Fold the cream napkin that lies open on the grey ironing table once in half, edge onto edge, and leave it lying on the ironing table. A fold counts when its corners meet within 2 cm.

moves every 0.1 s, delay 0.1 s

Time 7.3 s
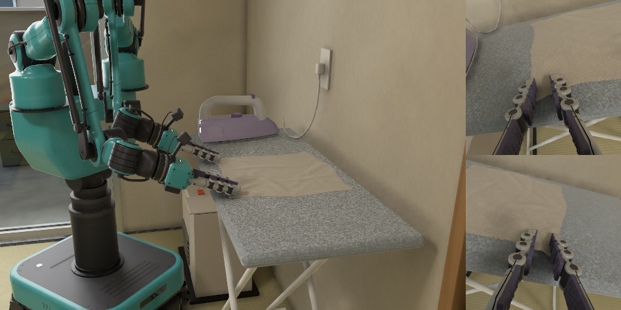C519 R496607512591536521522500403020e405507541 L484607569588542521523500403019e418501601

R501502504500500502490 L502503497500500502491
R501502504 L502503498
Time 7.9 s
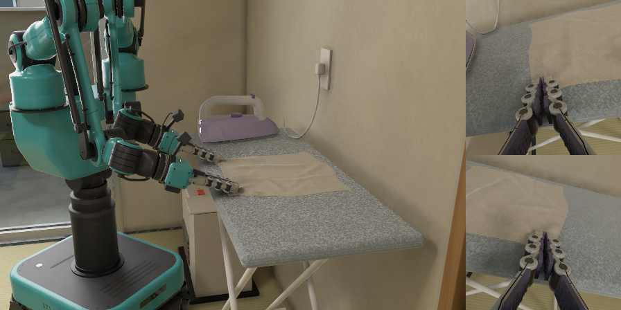C519 R496607514591536521522500403002e405507541 L484607567588542521524500403002e418501601

hold
R499494502499500505500 L500494499499501505500
R496485501498500509500 L497485498498501509500
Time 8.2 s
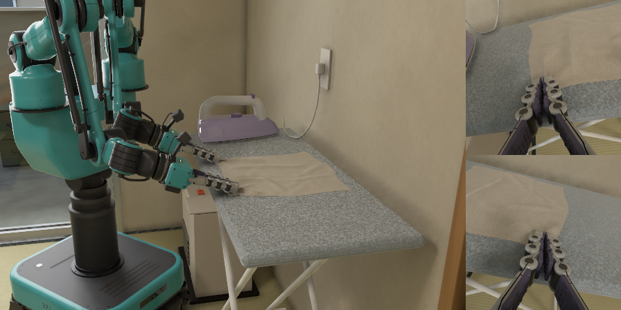C519 R496607514591536521523500403002e405507541 L484607567588542521524500403002e418501601

R491473500496500514500 L491473498497500514500
R484463499495500517500 L484464498495500517500
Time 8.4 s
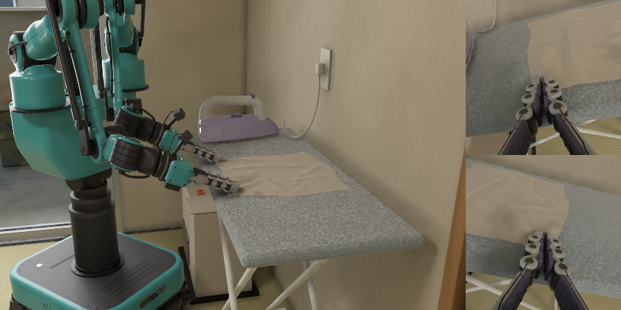C519 R496606513589540521522500403002e404503542 L484606567586546521523500403001e418498602

R479460498495500519500 L479461498495500520500
R476460496495500520500 L477462496494500520500
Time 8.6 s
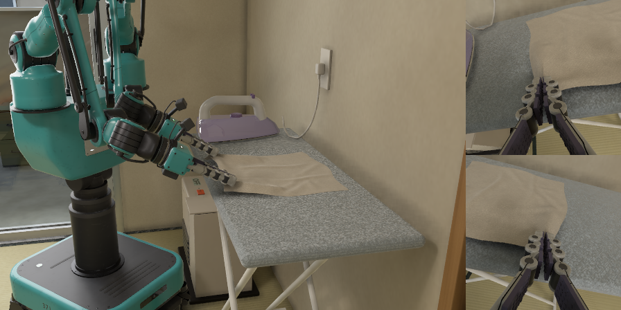C519 R494601513585549520523500403002e402494546 L482600566581555520523500403001e417489608

R474462495495500520500 L475462495495500520500
R472463494495500520500 L473463494495500520500
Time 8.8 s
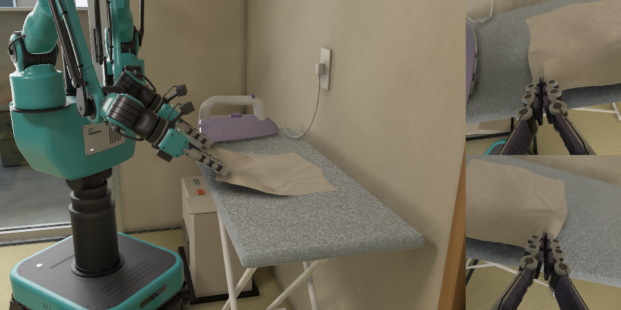C519 R490594512578560518523500403002e397484551 L478594565574565518524500403001e416479615

R474467495496500518500 L474467495495500518500
R478472496496500514500 L478473496496500514500
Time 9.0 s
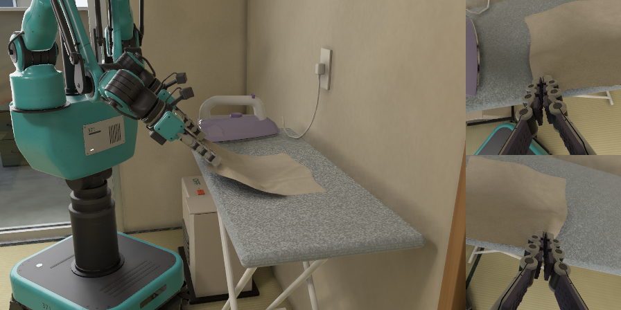C519 R485587511570569517523500403002e393476556 L473587564565574516524500403001e415471622

R486483498498500508500 L486483498497501509500
hold
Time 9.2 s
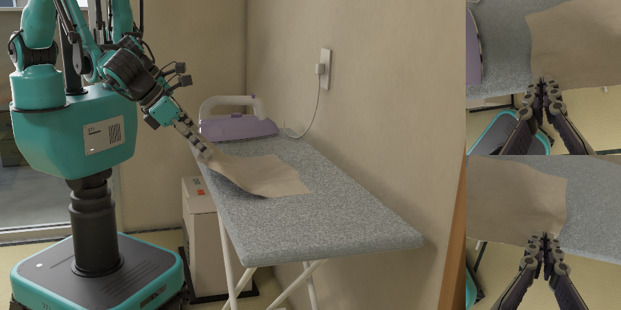C519 R480582510563576515523500403002e390470561 L469582563558580514524500403001e413466628

hold
hold
